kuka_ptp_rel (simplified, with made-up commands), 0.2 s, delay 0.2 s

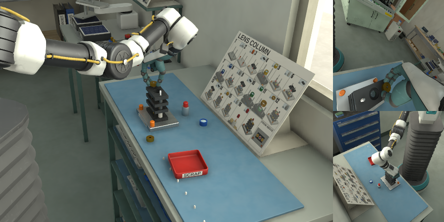R joints 58 17 44 47 -102 -85, 588 -299 1012, 0 0 -100, 16 99 0, 20, tips 16 29 124, 24 63 125, 6 64 125, -10 43 56, -22 42 51. Torso joints 459. Base. Camera -526 -709 1593, 82 27 -51, 31 -95 1

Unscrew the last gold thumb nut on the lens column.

PTP_REL {A1 -1.19, A2 0.17, A3 2.12, A4 0.45, A5 0.48, A6 2.19}
GRIP(4.7)
SET_thumb({thumb_x 1.4, thumb_y -5.7, thumb_z 1.8})
SET_index({index_x 1.2, index_y 2.7, index_z 0.2})
SET_middle({middle_x 0.2, middle_y 2.6, middle_z 0.7})
